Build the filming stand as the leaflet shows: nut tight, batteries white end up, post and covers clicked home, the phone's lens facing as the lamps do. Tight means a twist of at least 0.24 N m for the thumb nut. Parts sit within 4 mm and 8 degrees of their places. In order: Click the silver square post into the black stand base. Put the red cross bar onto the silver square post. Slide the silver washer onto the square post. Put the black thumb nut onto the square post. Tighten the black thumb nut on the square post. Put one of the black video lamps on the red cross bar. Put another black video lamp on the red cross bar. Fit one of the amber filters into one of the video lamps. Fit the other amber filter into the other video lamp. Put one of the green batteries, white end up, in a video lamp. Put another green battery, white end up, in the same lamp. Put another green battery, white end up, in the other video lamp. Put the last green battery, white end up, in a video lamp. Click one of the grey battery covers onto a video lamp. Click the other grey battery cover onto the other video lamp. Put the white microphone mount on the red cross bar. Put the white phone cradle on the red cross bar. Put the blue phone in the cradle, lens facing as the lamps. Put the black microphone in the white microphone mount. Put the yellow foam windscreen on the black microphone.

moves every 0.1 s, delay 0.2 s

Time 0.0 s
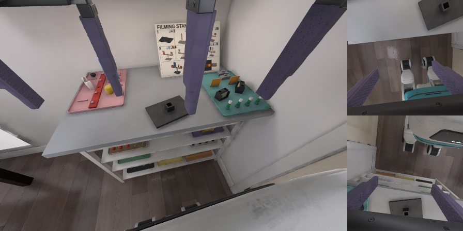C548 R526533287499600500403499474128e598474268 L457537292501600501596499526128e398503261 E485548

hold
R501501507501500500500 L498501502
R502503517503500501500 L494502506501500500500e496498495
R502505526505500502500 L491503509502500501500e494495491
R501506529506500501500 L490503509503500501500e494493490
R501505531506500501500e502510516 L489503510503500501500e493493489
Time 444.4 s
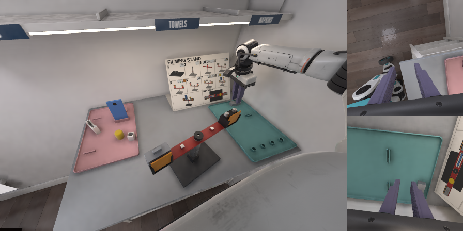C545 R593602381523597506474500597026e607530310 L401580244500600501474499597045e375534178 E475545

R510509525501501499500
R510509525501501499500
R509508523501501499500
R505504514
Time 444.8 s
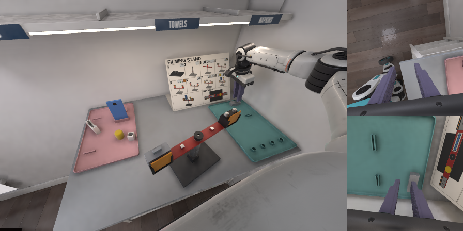C545 R599606392525597505477501597026e598532316 L401580244499600501474499597045e375534178 E475545

R501501504501500499500
hold
hold
R500500501
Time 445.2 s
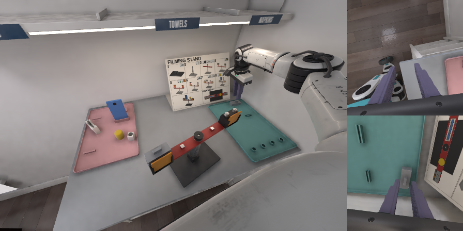C545 R601609398526596506478500598026e590535320 L401580244499600501474499597045e375534177 E475545

hold
hold
hold
R501502500
R502504501
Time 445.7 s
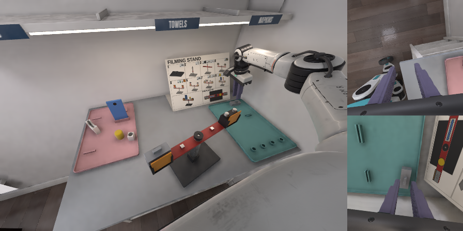C545 R601609398526596506478500597026e591535320 L401580244500600501474499597045e375534178 E475545

R502505501
R501505501
R502505500
R502505500
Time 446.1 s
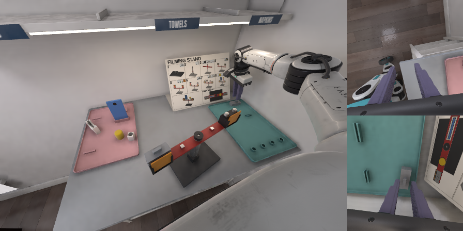C545 R602610398526596506478500598026e590536321 L401580244500600501474499597045e375534178 E475545

R502505500
R501505500
R501505500
R501505501
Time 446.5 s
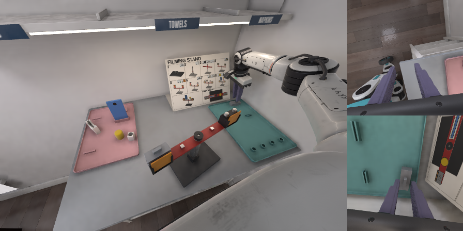C545 R603612398526596506478500598026e590537321 L401580244500600501474499597045e375534178 E475545

R501505501
R502505500
R502505500
R503505500
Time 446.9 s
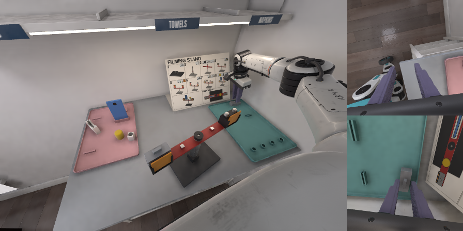C545 R603615398526596506478500597026e589538321 L401580244500600501474499597045e375534178 E475545

R502505500
R501504500
hold
hold
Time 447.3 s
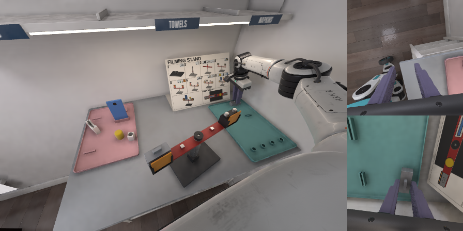C545 R604617398526596506478500598026e589539321 L401580244500600501474499597045e375534178 E475545

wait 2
R501500500501500500490
hold
R500501500
R499502500
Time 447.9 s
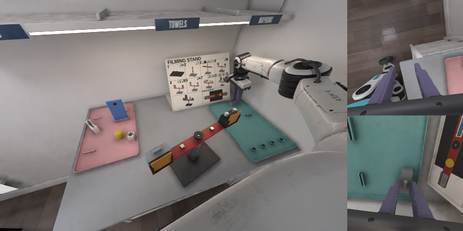C545 R604617398526596507478499597026e590539321 L401580244500600501474499597045e375534178 E475545

R500502500
R501501501
R500501501
R500502500
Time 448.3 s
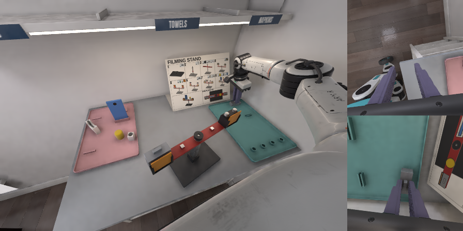C545 R604618398526596507478499597016e590540321 L401580244500600501474499597045e375534178 E475545

hold
R500500500
hold
hold
hold
hold
hold
R500500500500500500484
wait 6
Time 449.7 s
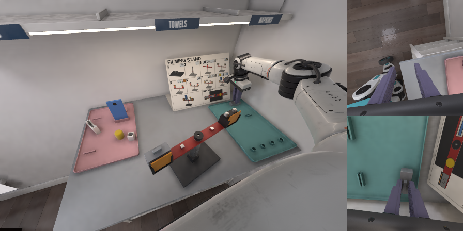C545 R604618399526596507478499597016e589540321 L401580244500600501474499597045e375534178 E475545

hold
hold
hold
R499490500
R498481499
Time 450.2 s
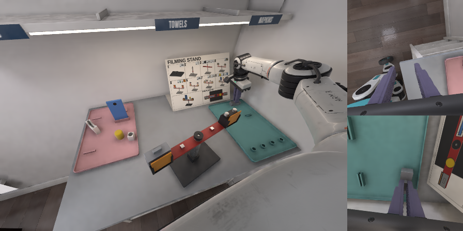C545 R604618399526596507478499597007e589540321 L401580244500600501474499597045e375534178 E475545

R496479497
R494483495
R491487490500499500500
R487490483500498500500
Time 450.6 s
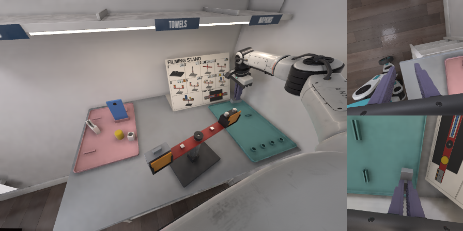C545 R603611398526596507478499597007e591536320 L401580244500600501474499597045e375534178 E475545

R483490476499498500500
R479490472499498500500
R477490474499498500500
R476490476499498500500
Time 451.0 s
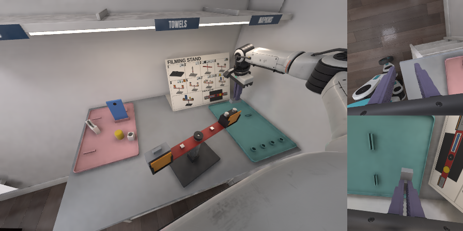C545 R597606390526596508475499597007e600532315 L401580244500600501474499597045e375534178 E475545

R473490476499498501500
R470491476499497501500
R469491477499497500500
R469491478499497500500
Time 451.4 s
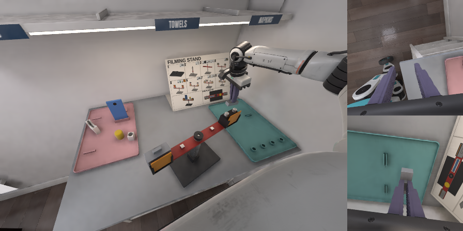C545 R585601379526596509471499596007e607531310 L401580244500600501474499597045e375534178 E475545

R470491478499496500500e499493500
R471490478499496501500
R472488477499497501500
R473487475499497500500
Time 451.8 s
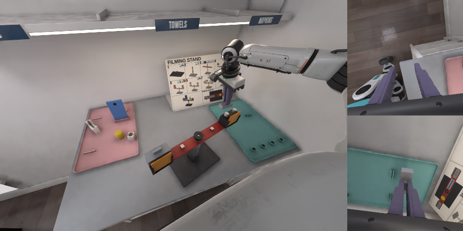C545 R572597369526596510466499594007e607529310 L401581244500600501474499597045e375535178 E475545

R474485476500497500500
R475485477500497500500
R476484479499497500500
R477481481499496500500
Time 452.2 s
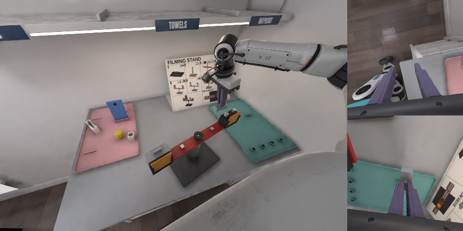C545 R560591358525596512461498592007e606527310 L401581244500600501474499597045e375535177 E475545

R479476481499496500500e492487503
R481473482499496500500
R483470483500496500500
R484470483500496500500
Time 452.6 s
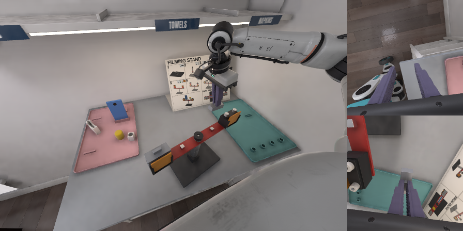C545 R551582349524596513456499590007e603523312 L401581244499600501474499597045e375534177 E475545

R487472483499496500500e493480498
R492475484499496500500e496475493
R499479484500497500500e502479490
R505483484500498500500e507485489
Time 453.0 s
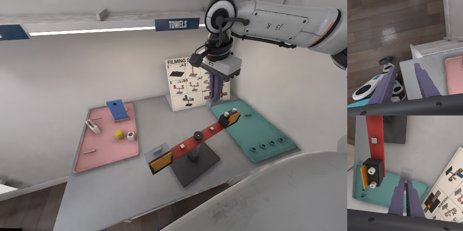C545 R544569342523596514450499587007e599515312 L401580244499600501474499597045e375534177 E475545

R512487482499498500500e513490486
R516490479e517494484
R517493478500499500500e518497484
R516496480500499500500
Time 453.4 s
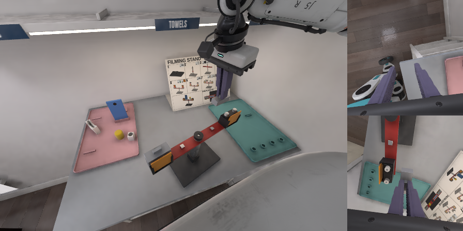C545 R548561333522596515447499585007e604508305 L401580244500600501474499597045e375534178 E475545

R513502484
R510507488
R506506494
R502502498
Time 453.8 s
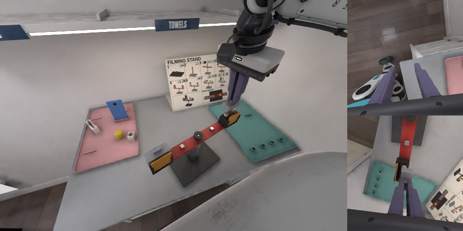C545 R554561326522596516446498584007e610510301 L401580244500600501474499597045e375535178 E475545

hold
R499500500500499500500
hold
hold
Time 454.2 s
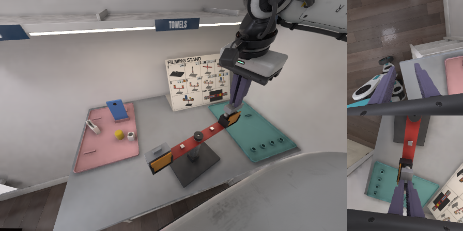C545 R555562325522596515446499584007e611511300 L401580244500600501474499597045e375535177 E475545

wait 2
R501501500
R501502500500501500500
R501503500
R500504500
R499504500
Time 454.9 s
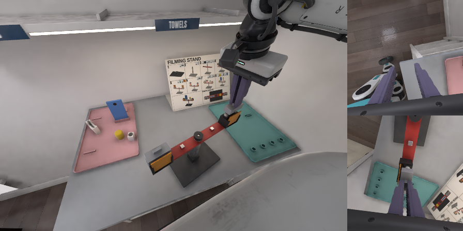C545 R555563325522596516446499584007e612512300 L401580244500600501474499597045e375535177 E475545

R499503499
R500503499500501500500
R500503499
R500503500
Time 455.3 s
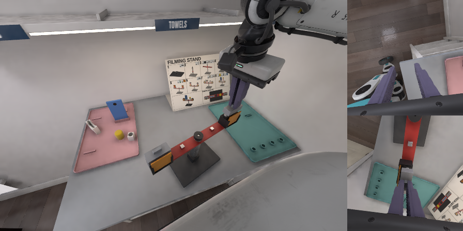C545 R555564325522596516446499584007e612512301 L401580244500600501474499597045e375535177 E475545

R500503500
hold
R500501500
hold
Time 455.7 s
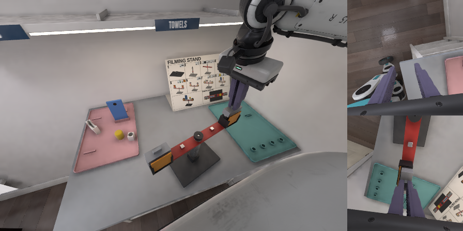C545 R555566325522596515447499585007e612513301 L401580244500600501474499597045e375535178 E475545

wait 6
R499501500
hold
R500501500
R500501501
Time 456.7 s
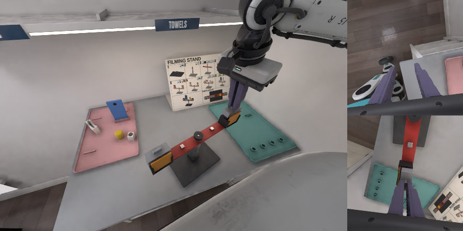C545 R555566325522596515447499585007e612513301 L401580244500600501474499597045e375535177 E475545

hold
R500501501
hold
hold
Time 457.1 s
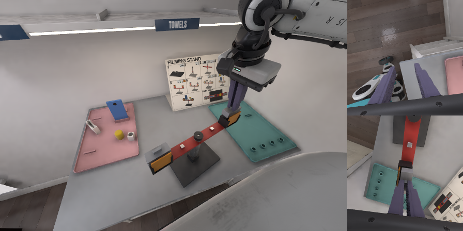C545 R555567325522596515447499585007e612513301 L401580244500600501474499597045e375535177 E475545

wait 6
R500500501
R500501501
hold
R500501500
R500501500
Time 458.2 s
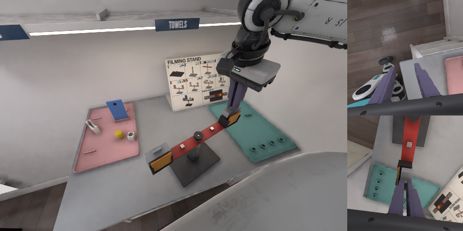C545 R555567325522596515447499585007e612513301 L401580244500600501474499597045e375535177 E475545

R500501500
R500501499
R500501499
R500502499
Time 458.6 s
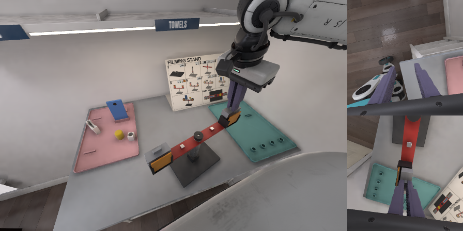C545 R555567325522596515447499585007e612513301 L401580244500600501474499597045e375535177 E475545

hold
R500502500
hold
hold
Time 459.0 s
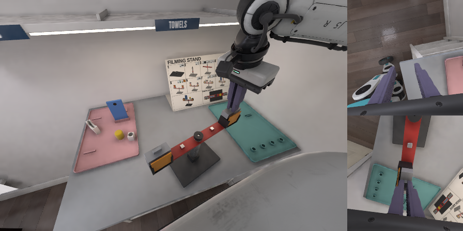C545 R555568325522596515447499585007e612513301 L401580244500600501474499597045e375535177 E475545

hold
R500501500
hold
R499501500
R499501500
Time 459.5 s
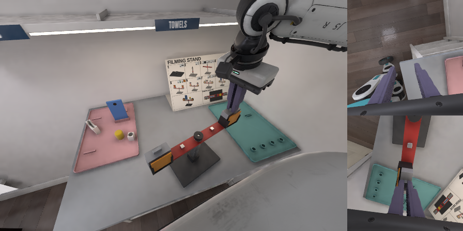C545 R555568325522596515447499585007e612513301 L401580244500600501474499597045e375535177 E475545

hold
R499502501
hold
R500503500
hold
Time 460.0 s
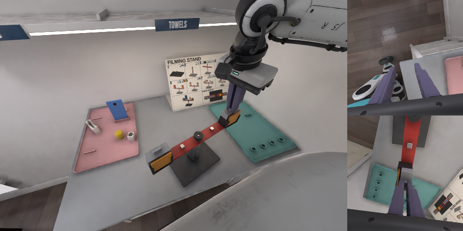C545 R554569325523596515447499585007e611513302 L401580244499600501474499597045e375535178 E475545

R499504500
hold
R500500500500500500500
hold
hold
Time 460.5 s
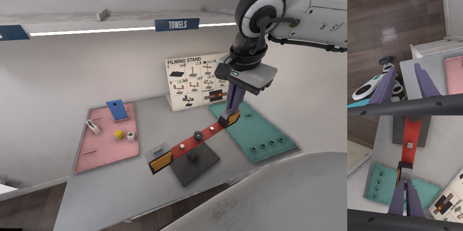C545 R555569325523596515447499585007e611514302 L401580244499600501474499597045e375535178 E475545

hold
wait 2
R499500500
hold
hold
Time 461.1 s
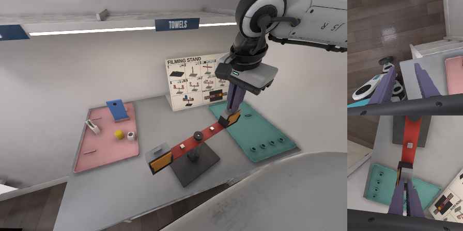C545 R555569325523596515447499585007e612514301 L401580244500600501474499597045e375535177 E475545

hold
R500499500
hold
hold
R500499500
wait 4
R500499500500500500514
R500499500500500500513
hold
hold
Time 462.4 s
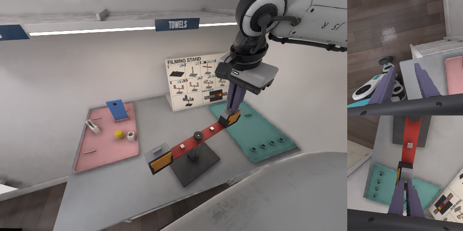C545 R555568325523596515447499585007e611513301 L401580244500600501474499597045e375535177 E475545

hold
hold
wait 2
R497488499
R494478498
